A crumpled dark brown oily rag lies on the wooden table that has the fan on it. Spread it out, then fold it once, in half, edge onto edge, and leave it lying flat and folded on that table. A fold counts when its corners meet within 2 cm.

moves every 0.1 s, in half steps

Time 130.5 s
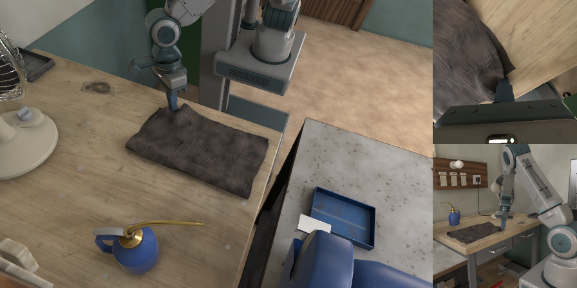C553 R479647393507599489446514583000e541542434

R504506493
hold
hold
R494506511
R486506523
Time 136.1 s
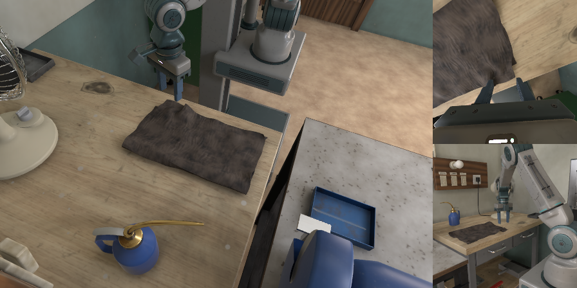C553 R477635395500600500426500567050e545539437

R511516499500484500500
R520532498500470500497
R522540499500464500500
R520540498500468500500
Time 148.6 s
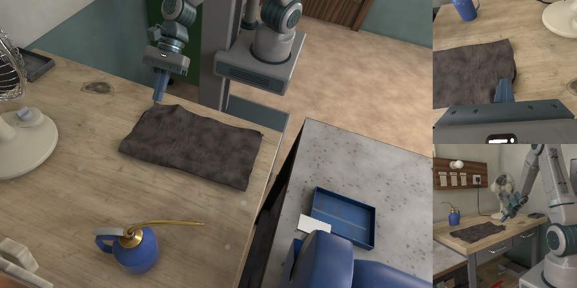C553 R469636388477573435406502535000e534531462

R497502503489482513500
R497500501496492505500
hold
hold
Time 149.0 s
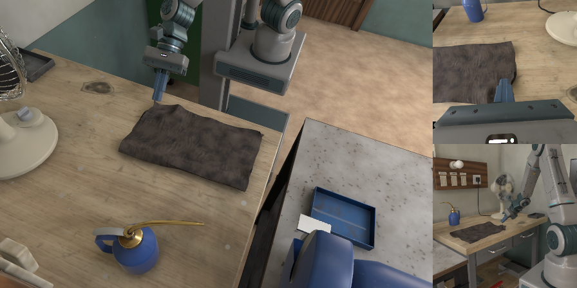C553 R468636388479570431404500530000e532532462

R497500501498484499500
R494500504496468499500
R490502509496462499500
R494500506496460499500
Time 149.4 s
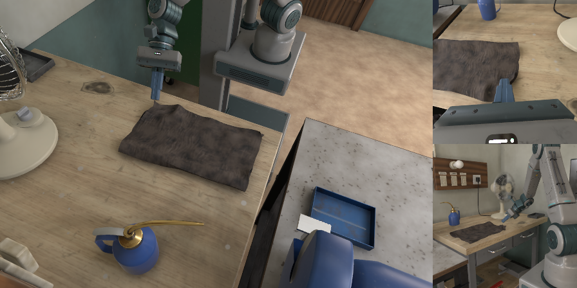C553 R467636389494568427400501509000e527534462

R494500506494460500500
R494500506494460500500
R493500508496460499500
R494500506496460499500
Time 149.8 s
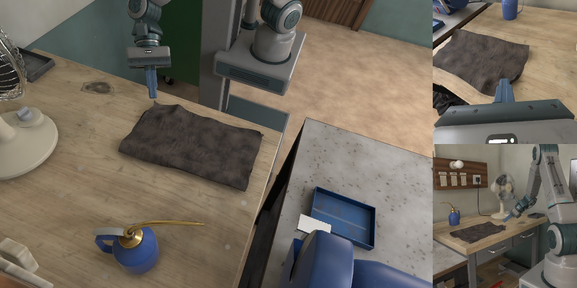C553 R466636391516566426402501480000e519539460

R494502506496462499500
R496500505494462498500
R496500507496460499500
R494500506496460501500
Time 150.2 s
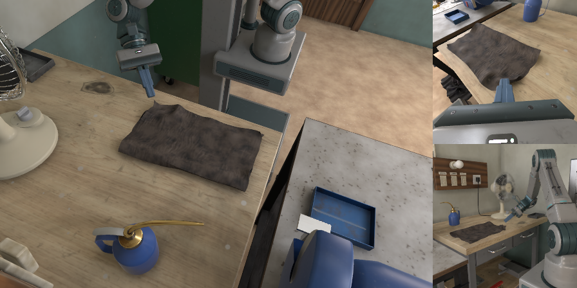C553 R465636392537564432412501453000e510545458

R494500504496460501500
R494500506494464498500
R494502504496478499500
hold
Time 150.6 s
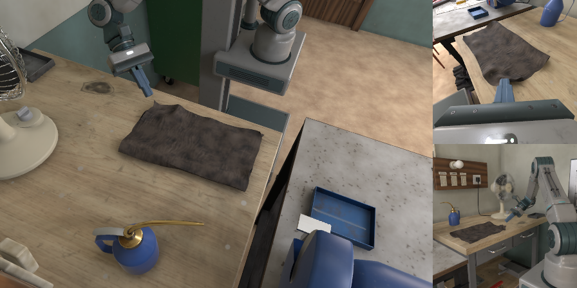C553 R463636393550561439423500436000e503552456

R503498499500498500500
hold
R500500500
R500500500502502501500
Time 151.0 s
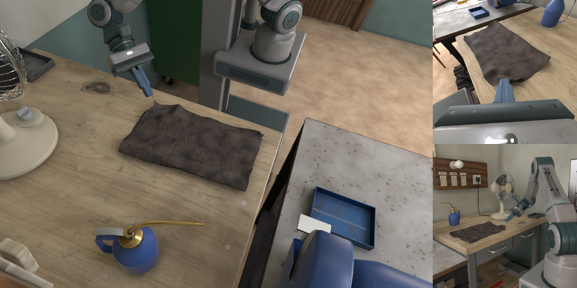C553 R464636393551562439423500436000e503553456

R500500500511506506500
R501500498521512513500
R501502498528516516500
R499502497530516517500
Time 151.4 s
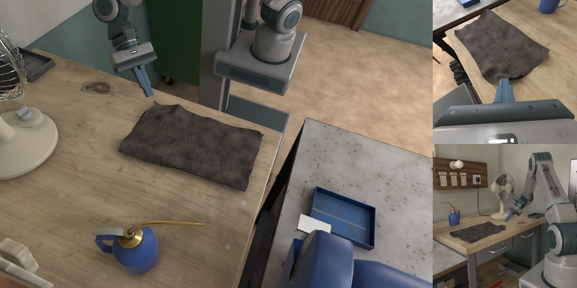C553 R464636393540574446418502443000e509548454

R498502499528516516500
R498502499528516516500
R498500499528516516500
R499502497528514516500
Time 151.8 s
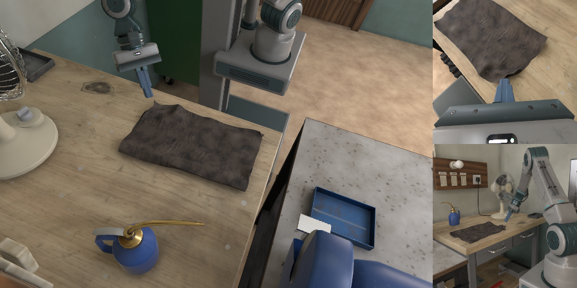C553 R463637393525588459412503453000e517544450

R501502498528514516500
R501502498528516516500
R499500497528516516500
R498500499526514515500
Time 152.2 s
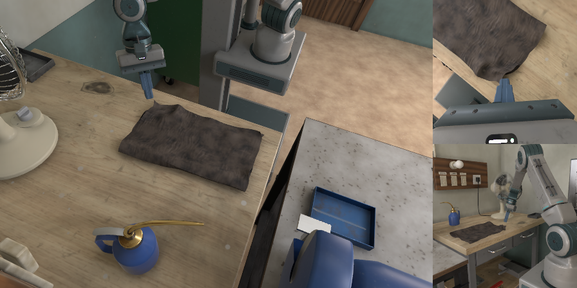C553 R463637392511596475407501463000e525542445

R498502499518508510500
R500500500
hold
R502500501500500500500
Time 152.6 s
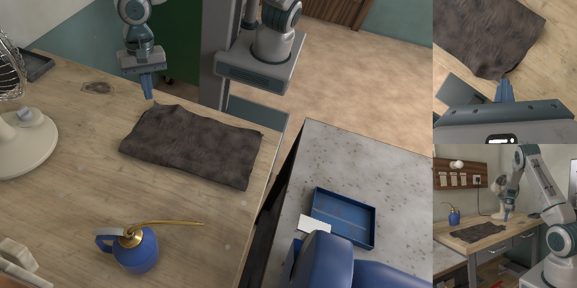C553 R463637392507598480406500466000e528542443

R503500499500502500510
R502500501501514492508
R501498503501526484500
R501498504503532478503
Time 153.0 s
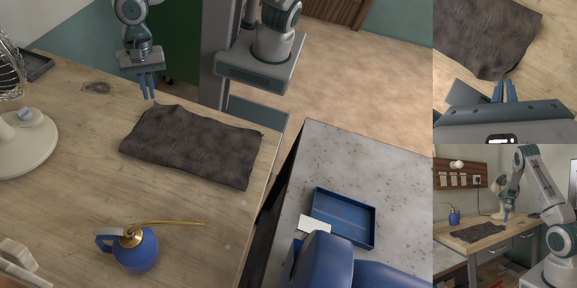C553 R463637393512597480403507478006e527543442

R503496503501532477512
R503498503501532477500
R503498503501532479518
R503498503503532480500
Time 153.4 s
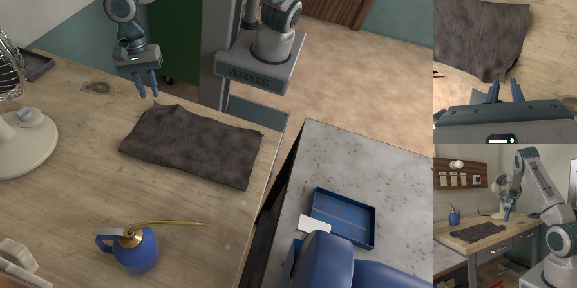C553 R464636393522595477403523501024e524545441

R502498505503532478506
R502498505501532477500
R502498505501532477506
R505496504503532480500
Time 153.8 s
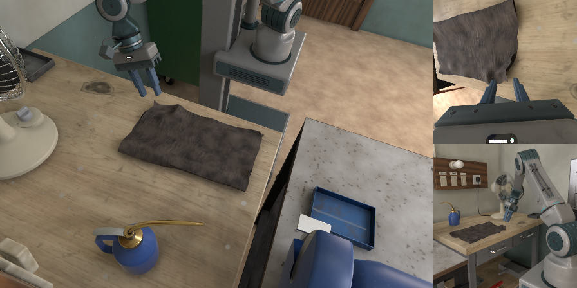C553 R464636394531591473410537523036e521547441

R504498501503532480506
R504498501501532477500
R501500503501534477506
R503500503501534477500
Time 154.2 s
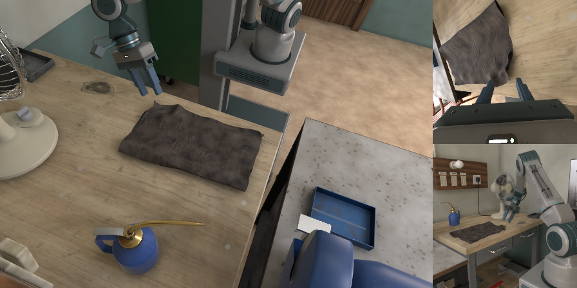C553 R465635395537586466425550544048e518548442

R504500501503532480504
R506502502502526482500
R509506499501520485500
R513516494501512492500
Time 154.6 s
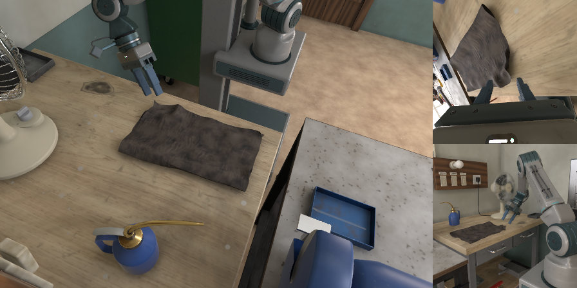C553 R466636395541582460441557556052e517549442

R515528486
R519534483
R516530484
R510518491
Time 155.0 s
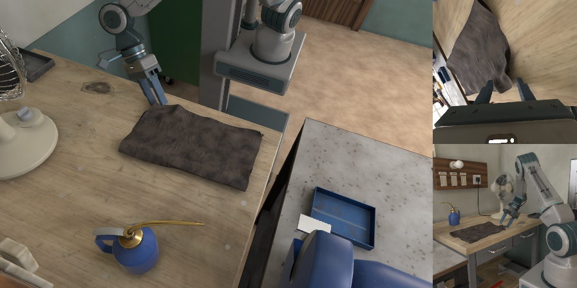C553 R470643392541582460441557557052e517550440

hold
hold
R503504499500500500487
R503508497500500500474
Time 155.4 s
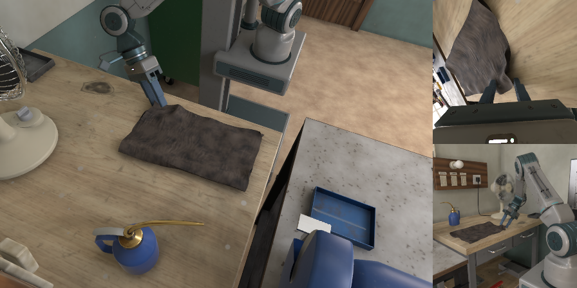C553 R470643391541582460441557557027e517550440

R503508497
R503506497500500500487
R503506497
R503506497
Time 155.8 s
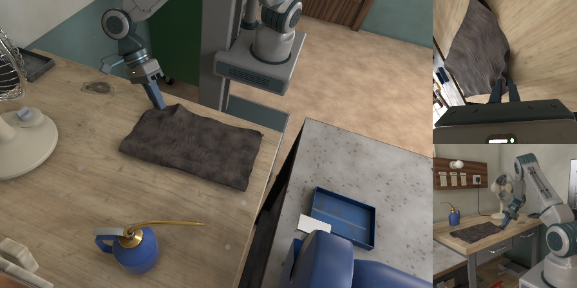C553 R471645391541582460441557557013e517551439

hold
hold
R500500500500500500494
R500502500500500500494
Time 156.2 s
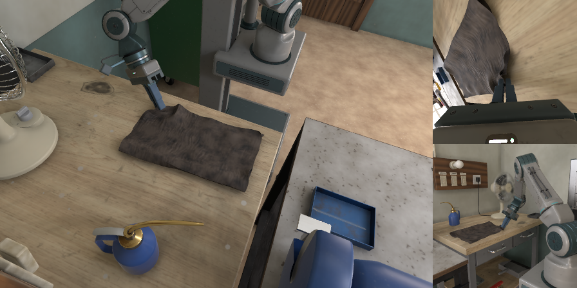C553 R471645390541582460441557557004e517551439

R500502500500500500495
hold
hold
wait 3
R499484489
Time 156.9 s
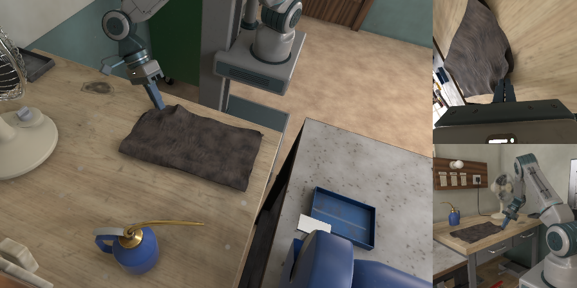C553 R471645390541582460441557557002e517551439

R499468478
R502458469501502503500
R503456467502504505500
R502452463506510513500
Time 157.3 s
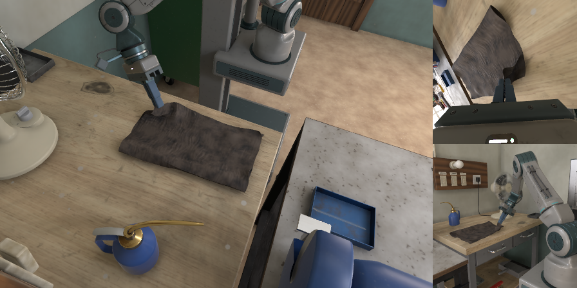C553 R471637384538584461441555559002e520549438

R502454458509514518500
R504456459510514520500
R504464465511512518500
R501478479507508511500
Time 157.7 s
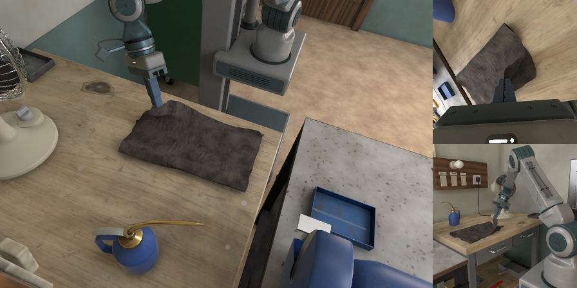C553 R472628376523590464440542568002e529545437

hold
hold
hold
R505484480508504503500
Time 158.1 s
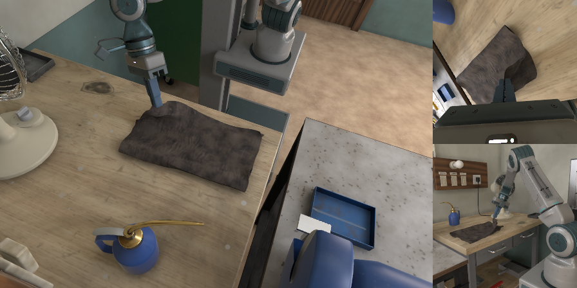C553 R471628376523591465441542569002e530544437

R507468462513508506500
R510456446518510510500
R510454446518512508500
R509456444520512509500
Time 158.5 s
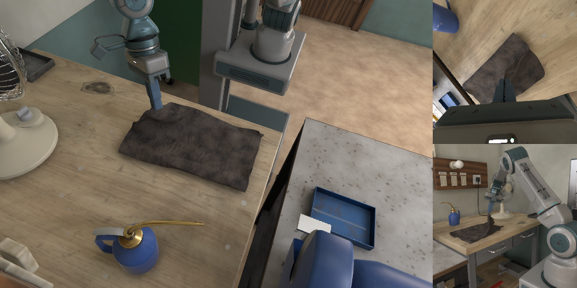C553 R473619365515596475445529578002e535547431

R511462444518510508500
R511468444518510508500
R512474447516508508500
R511480451514508507500
